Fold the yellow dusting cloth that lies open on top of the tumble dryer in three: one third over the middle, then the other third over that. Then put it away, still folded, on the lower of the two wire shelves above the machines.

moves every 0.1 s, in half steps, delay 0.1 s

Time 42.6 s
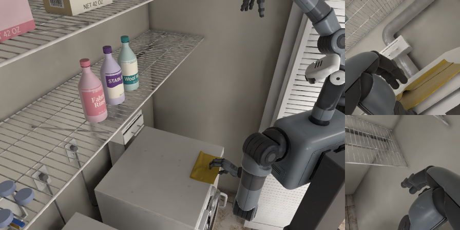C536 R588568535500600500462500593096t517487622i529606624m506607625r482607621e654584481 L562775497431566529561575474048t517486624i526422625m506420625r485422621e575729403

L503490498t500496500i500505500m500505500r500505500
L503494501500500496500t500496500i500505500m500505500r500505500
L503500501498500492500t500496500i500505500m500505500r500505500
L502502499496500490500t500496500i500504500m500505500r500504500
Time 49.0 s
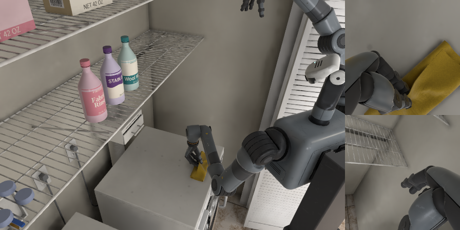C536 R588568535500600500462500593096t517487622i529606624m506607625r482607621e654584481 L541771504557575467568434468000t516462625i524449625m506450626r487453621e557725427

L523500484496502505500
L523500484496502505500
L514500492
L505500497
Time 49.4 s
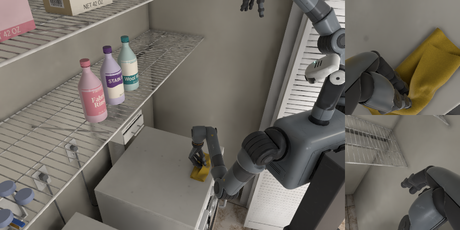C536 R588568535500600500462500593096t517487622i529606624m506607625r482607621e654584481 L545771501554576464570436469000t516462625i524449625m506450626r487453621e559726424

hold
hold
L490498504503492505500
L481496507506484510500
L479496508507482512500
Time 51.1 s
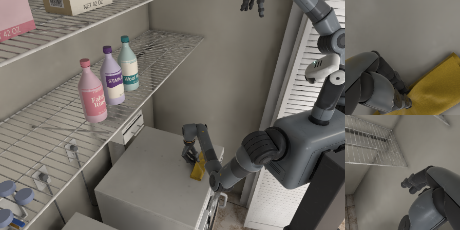C536 R588568535500600500462500593096t517487622i529606624m506607625r482607621e654584481 L536771508560574469569433473000t516462625i524449625m506450626r487453621e555723431

Lr500499500
Lt502488496i500504498m500501498r500496500
Lt501499498i500495500m500493499r499490500
Lt501506498i501491500m500488500r499487500
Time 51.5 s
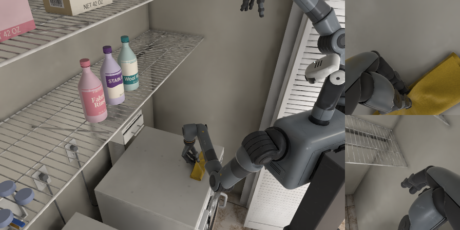C536 R588568535500600500462500593096t517487622i529606624m506607625r482607621e654584481 L536771508560574469569433473000t515463625i524449625m506449626r487451621e555723431

Lt502507499i501487500m500488500r499490500
Li501487500r499492500
Li501494499m500497499
Lt500501500
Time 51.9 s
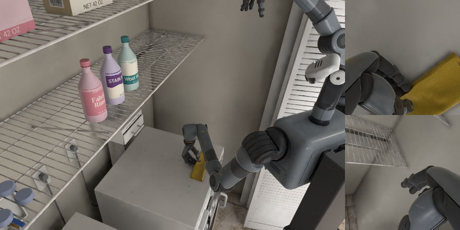C536 R588568535500600500462500593096t517487622i529606624m506607625r482607621e654584481 L536771508560574469569433473016t517469624i525437625m506437625r486438621e555723431

Lt500501500i500499500m500499500r500498500
L494492501t500507500i501493500m500494500r499493500
L489482505t500512500i501488500m500488500r499490500
L486478508t500517500i501484500m500485500r499486500
L485480507t500518500i502483500m500484500r499484500
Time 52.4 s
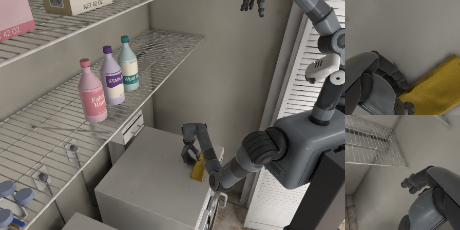C536 R588568535500600500462500593096t517487622i529606624m506607625r482607621e654584481 L534769508560574469569433473028t517475624i526431625m506431625r485431621e554723432

L489480505499496503500t500519500i502483500m500482500r498482500
L494482501500490507500t500518500i502483500m500481500r498482500
L502486499501484513500t500517500i501485501m500481500r499484500
L509492495500478519500t500515498i501488500m500484500r499487500
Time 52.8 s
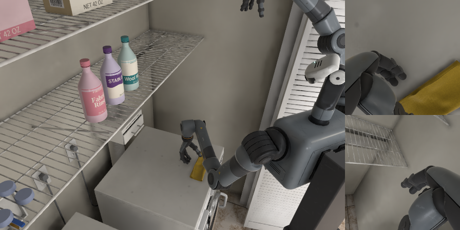C536 R588568535500600500462500593096t517487622i529606624m506607625r482607621e654584481 L532765510559575471572435476072t517497624i528409625m506409625r484410621e554722433

L510494494499472522500i501493499e513510483
L512496493500472523500i501495498r499493500e513508483
L513496494500472523500e507506484
L515498493499474522500e499504484
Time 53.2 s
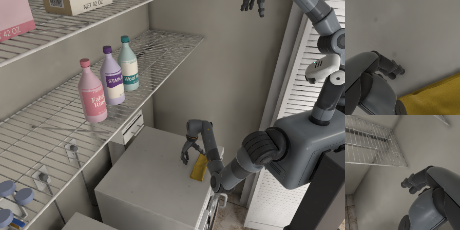C536 R588568535500600500462500593096t517487622i529606624m506607625r482607621e654584481 L533764509551584481584447491096t517512622i529398625m506393625r482396621e557724430

L515500493499474522500e504504488
L514498492499472522500e515504493
L516498492499472522500e517506497
L517498494499474522500e506502499
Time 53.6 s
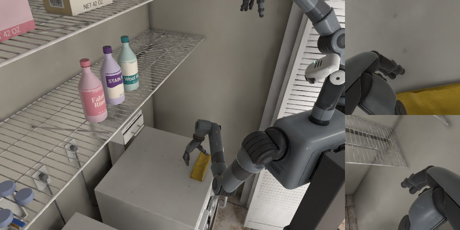C536 R588568535500600500462500593096t517487622i529606624m506607625r482607621e654583481 L536764508539592490592462509096t517512622i529398625m506393625r482393621e558725427

L515500493499474522500e498500501
L512500493499472522500
L513500494499472522500e543508513
L516498495497472523500e574510518
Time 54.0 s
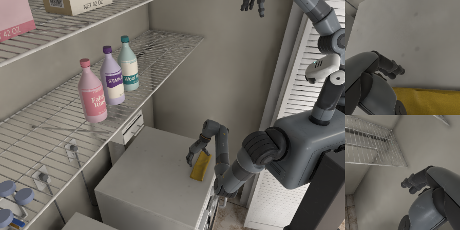C536 R588568535500600500462500593096t517487622i529606624m506607625r482607621e654584481 L539764506524597496593478528096t517512622i529398625m506393625r482393621e560726426

L517500494497472523500e580506519
L517500494497474523500e572502517
L515500493499474522500e562498516
L513500494499476522500e552496515
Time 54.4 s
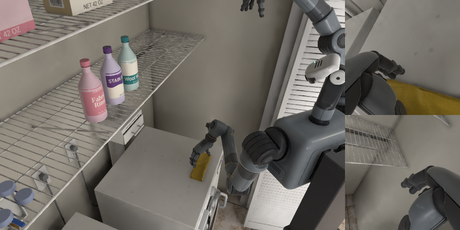C536 R588568535500600500462500593096t517487622i529606624m506607625r482607621e654584481 L541764505508600499588494547096t517512622i529398625m506393625r482393621e575727430

L508500498499484514500e530496510
L503500498
hold
L500500500
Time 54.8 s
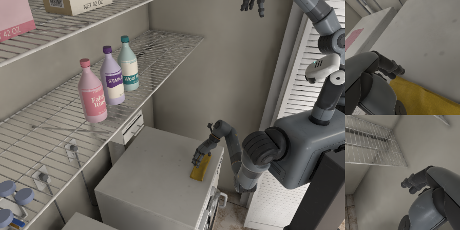C536 R588568535500600500462500593096t517487622i529606624m506607625r482607621e654584481 L543764504498600499582503558096t517512622i529398625m506393625r482393621e582726433

L500504500
L497526502e483502496
L495548503e466504495
L497548502e466502495
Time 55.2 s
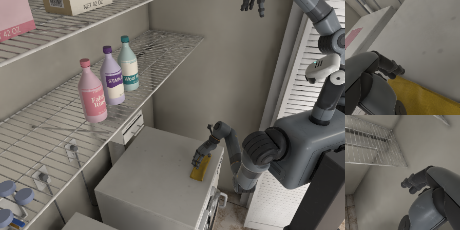C536 R588568535500600500462500593096t517487622i529606624m506607625r482607621e654584481 L543768505498600498582503557096t517512622i529398625m506393625r482393621e581726432

L498538501e481500495
L500532500
L502528499
L502518499
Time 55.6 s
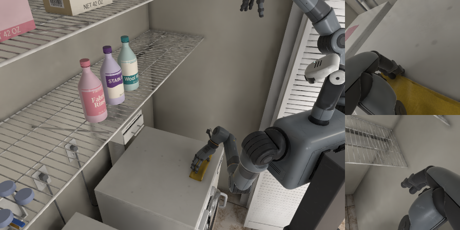C536 R588568535500600500462500593096t517487622i529606624m506607625r482607621e654584481 L542776505497600499582503558096t517513622i529398625m506393625r482393621e576727432

hold
hold
hold
L502512499499530498500
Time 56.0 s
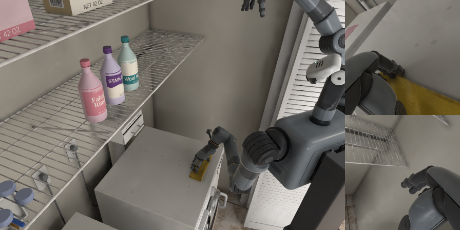C536 R588568534500600500462500593096t517487622i529606624m506607625r482607621e654583481 L542776505497600499582503557096t517513622i529398625m506392624r482393621e576727432

L503510498499560498500m500502501
L502508496498572501500
L500508496500574500500e442502428
L501508497500574500500e432496427
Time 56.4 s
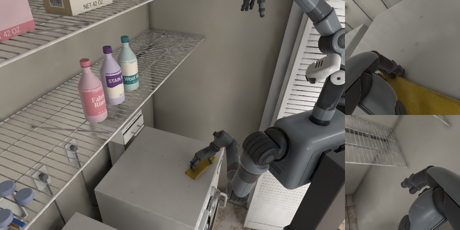C536 R588568535500600500462500593096t517487622i529606624m506607625r482607621e654584481 L543776505497600500598503520096t518514622i529398625m506393625r482393621e572728423

L501510497500574500500e435490429
L502508496500574500500e440484433
L502508496500574500500e437478435
L501510497500574500500t498497501m500501500e436470441
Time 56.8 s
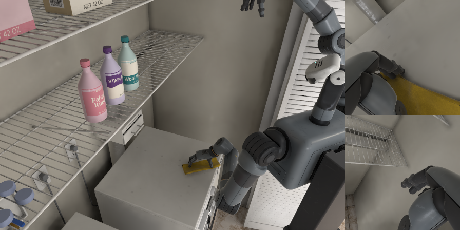C536 R588568535500600500462500593096t517487622i529606624m506607625r482607621e654584481 L543776505497600501595503468096t518514621i529398625m506393625r482393621e558726409

L500510496500574500500e434464449
L500510496500574500500e432458455
L500508496500568500500t498496501e434456465
L500508496501544502500
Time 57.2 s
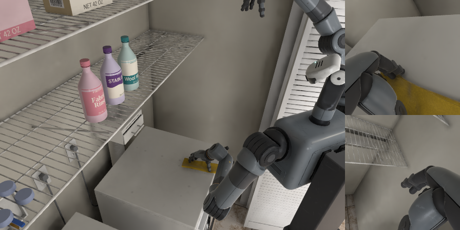C536 R588568535500600500462500593096t517487622i529606624m506607625r482607621e654584481 L543776505499600502565502424096t517514621i529398625m506394624r482393621e544719398

L498506497
L499490498501502502500
L499470498501496502500t499488503i500501500m500503500r500503500
L505458497505490504500t501486502i499506500m500508500r501508500
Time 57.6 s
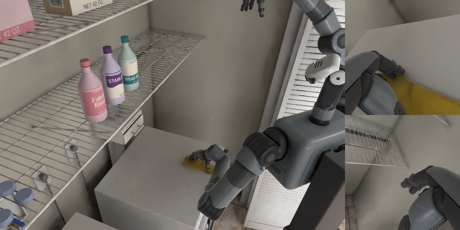C536 R588568535500600500462500593096t517487622i529606624m506607625r482607621e654584481 L543774504499600502556502417096t516511622i529398625m506394625r482393621e539715396

L513460494506486506500t501484501i499510500m500512500r501511500
L524472490507478507500m500512500r501511500
L534484486508472509500t500498500i499507499m500512500r501511500
L538490486509470511500t500497500i500502499m500505500r501510500
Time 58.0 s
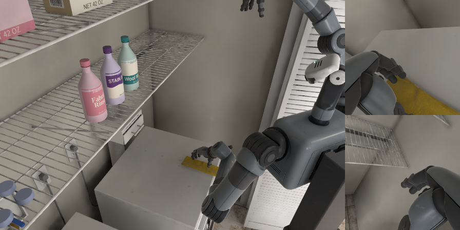C536 R588568535500600500462500593096t517487622i529606624m506607625r482607621e654584481 L546767503494600506566509425070t517494624i528409625m506407625r483406621e542717394

L538492486509468511500i500503500m500505500r500504500e545524505
L537492484509468511500t500498500i500499500m500499500r500503500
L537492484510470513500t500494500i500502500m500502500
L536498485512474516500t500501500i500500499m500501500
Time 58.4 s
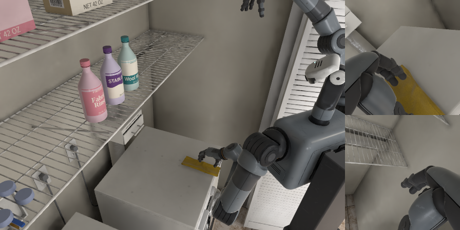C536 R588568535500600500462500593096t517487622i529606624m506607625r482607621e654584481 L554765500483598511580520444065t517493624i527412625m506412625r484413621e553722395

L537504487512480519500t500497500i500503500m500502500
L537510487513486525500t500502500
L536516485515490528500
L536520485515492528500
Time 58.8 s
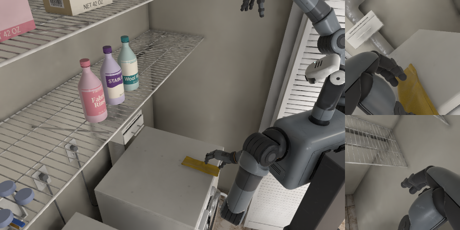C536 R588568535500600500462500593096t517487622i529606624m506607625r482607621e654584481 L561766497466592517582538458061t517491624i527414625m506413625r484414621e561726396

L536520485513492529500
L534520486514492531500
L530518488513494529500
L519512493508496516500
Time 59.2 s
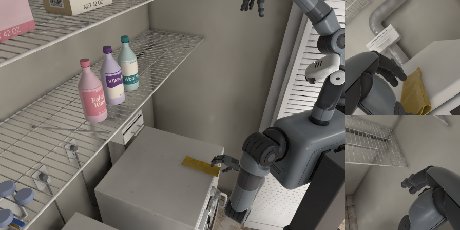C536 R588568535500600500462500593096t517487622i529606624m506607625r482607621e654584481 L568769494445580524573560468062t517492624i527415625m506413625r484414621e567727400

hold
L500500500500500500500
hold
L499504498
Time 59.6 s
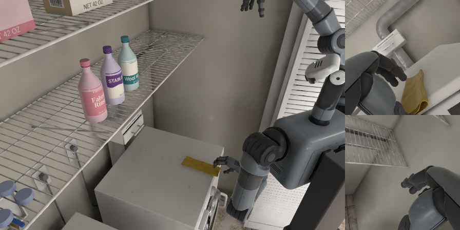C536 R588568535500600500462500593096t517487622i529606624m506607625r482607621e654584481 L569770494440576525570565470062t517492624i527415625m506413625r484414621e569728402

L498520497504500510500
L496536498508500516500
L491538501509500518500
L486532504507500515500
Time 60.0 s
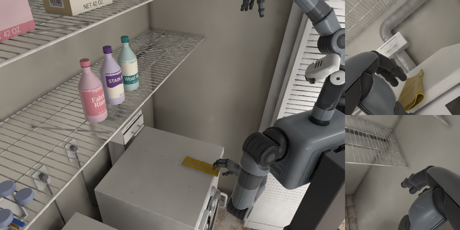C536 R588568535500600500462500593096t517487622i529606624m506607625r482607621e654584481 L568775493435570528565571473062t517492624i527415625m506413625r484414621e570728403

L478518506
L475506508
L474502511500500500500
L476500510t500499500i500502500m500503500r500502500
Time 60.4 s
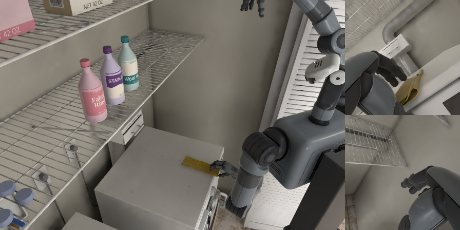C536 R588568535500600500462500593096t517487622i529606624m506607625r482607621e654584481 L563778495431566529561575474062t517492624i527415625m506413625r484414621e569728406

L486496504i500501500m500501500r500503500
L498492501t500495500i500503500m500502500r501506500
L504490500t500497500i500504500m500504500r500504500
L505488497t500497500i500505500m500505500r500505500
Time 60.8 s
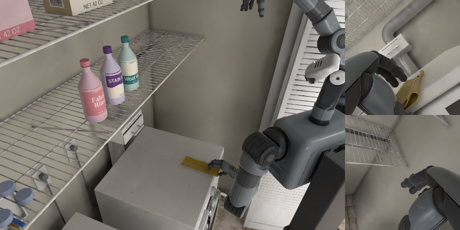C536 R588568535500600500462500593096t517487622i529606624m506607625r482607621e654584481 L561777496431566529561575474057t517490624i527417625m506415625r484418621e568728406

L505488497t500497500i500505500m500505500r500504500
L505490497t500494500i500505500m500505500r500505500
L503490498t500497500i500505500m500505500r500505500
L503490498t500495500i500505500m500505500r501506500
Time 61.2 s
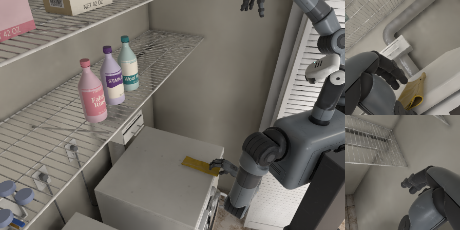C536 R588568535500600500462500593096t517487622i529606624m506607625r482607621e654584481 L562775495431566529561575474047t517485624i526423625m506422625r485423621e567728406

L503494498498500497500i499505500m500505500
L502500499496500493500t500494500i499506500m500505500r500506500e494498499
L502502499496500493500m500505500
L502502499498500492500t500495500i499506500m500505500r500505500
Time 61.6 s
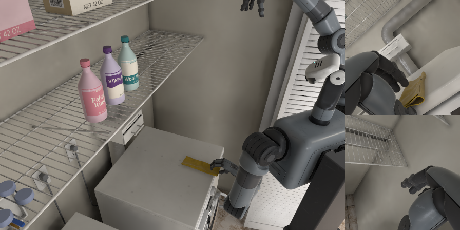C536 R588568535500600500462500593096t517487622i529606624m506607625r482607621e654584481 L563774495433569528563573473035t517481624i526430625m506428625r485430621e567728405

L503502501496500490500t500494500m500505500
L502502499496500490500t500494500i499505500m500505500r500505500
L502502499496500490500t500494500m500505500
L502502499496500490500t500494500i500505500m500505500r500505499
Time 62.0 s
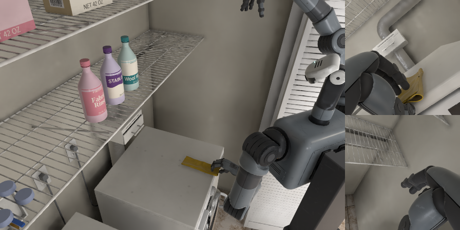C536 R588568535500600500462500593096t517487622i529606624m506607625r482607621e654584481 L563775495438574526568567471023t517474624i525435625m506434625r486435621e567728404

L502502499496500493500t500494500m500505500
L504502500496500493500t500497499m500501499r500505500
L504502500496500490500t500492498i500505499m500503499r501507500
L503500498496500490500t500495500i499506500m500505500r500504500
